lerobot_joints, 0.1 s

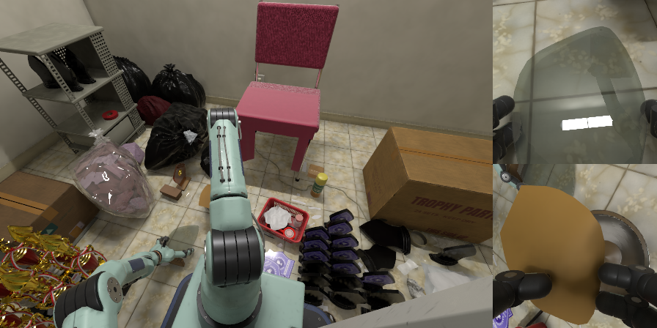R joints 65 56 -5 67 -16 79 -26, 306 -678 190, -4 50 -87, 38 -79 -47, 42, tips 0 -33 159, 15 31 161, -15 31 160. L joints -43 107 -10 64 92 25 -59, 443 -367 28, -1 -59 -81, -100 4 -2, 133, tips 0 83 176, 15 -75 179, -15 -71 178. Torso joints 10. Camera -10 -76 1096, 17 -65 -74, -97 -26 0
{"right_j1.pos": 64.7, "right_j2.pos": 56.3, "right_j3.pos": -5.3, "right_j4.pos": 67.5, "right_j5.pos": -15.7, "right_j6.pos": 78.5, "right_j7.pos": -26.2, "right_grip.pos": 28, "right_thumb_x.pos": 0.0, "right_thumb_y.pos": -33.5, "right_thumb_z.pos": 158.5, "right_index_x.pos": 15.2, "right_index_y.pos": 31.1, "right_index_z.pos": 160.7, "right_middle_x.pos": -15.2, "right_middle_y.pos": 31.5, "right_middle_z.pos": 159.9, "left_j1.pos": -43.0, "left_j2.pos": 106.6, "left_j3.pos": -10.3, "left_j4.pos": 64.2, "left_j5.pos": 92.2, "left_j6.pos": 24.6, "left_j7.pos": -58.6, "left_grip.pos": 88, "left_thumb_x.pos": 0.0, "left_thumb_y.pos": 83.0, "left_thumb_z.pos": 176.2, "left_index_x.pos": 15.2, "left_index_y.pos": -75.0, "left_index_z.pos": 178.6, "left_middle_x.pos": -15.2, "left_middle_y.pos": -70.6, "left_middle_z.pos": 177.9, "t1.pos": 10.5}

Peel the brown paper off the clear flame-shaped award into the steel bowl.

{"right_j1.pos": 66.1, "right_j2.pos": 56.1, "right_j3.pos": -5.2, "right_j4.pos": 66.7, "right_j5.pos": -15.4, "right_j6.pos": 78.4, "right_j7.pos": -27.3, "right_grip.pos": 28, "right_thumb_x.pos": 0.0, "right_thumb_y.pos": -33.5, "right_thumb_z.pos": 158.5, "right_index_x.pos": 15.2, "right_index_y.pos": 31.1, "right_index_z.pos": 161.0, "right_middle_x.pos": -15.2, "right_middle_y.pos": 31.2, "right_middle_z.pos": 159.9, "left_j1.pos": -43.1, "left_j2.pos": 107.4, "left_j3.pos": -11.0, "left_j4.pos": 62.9, "left_j5.pos": 88.7, "left_j6.pos": 25.7, "left_j7.pos": -54.2, "left_grip.pos": 78, "left_thumb_x.pos": 0.0, "left_thumb_y.pos": 47.3, "left_thumb_z.pos": 180.2, "left_index_x.pos": 15.2, "left_index_y.pos": -51.4, "left_index_z.pos": 181.5, "left_middle_x.pos": -15.2, "left_middle_y.pos": -46.0, "left_middle_z.pos": 179.3, "t1.pos": 10.1}
